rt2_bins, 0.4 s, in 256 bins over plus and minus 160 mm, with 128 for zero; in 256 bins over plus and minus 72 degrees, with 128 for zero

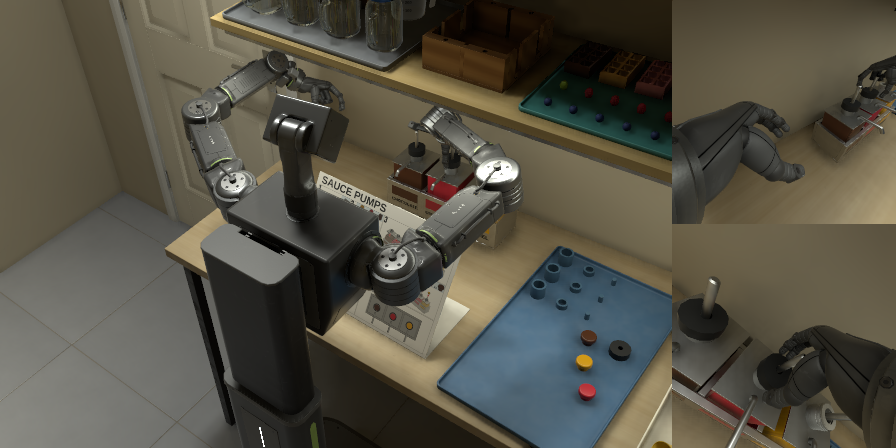R 627 -4 198, 0 0 -100, 100 2 0, 54, tips 12 6 104, 20 72 106, 6 72 105, -8 34 53, -18 33 48. L 580 359 243, -16 -62 -76, -97 26 0, 49, tips 13 -8 104, 20 -70 106, 5 -70 106, -8 -34 55, -18 -33 50. Base. Camera -767 -805 1391, 56 50 -66, 62 -78 -6

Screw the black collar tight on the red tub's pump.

0 127 128 128 128 128 192 84 128 128 128 128 128 128 128 128 128 127 128 129 128 128 130 128 128 128 128 128 128 101 128 128 128 128 128 128 128 128 128 128 128 128 128 128 128 128 128 128
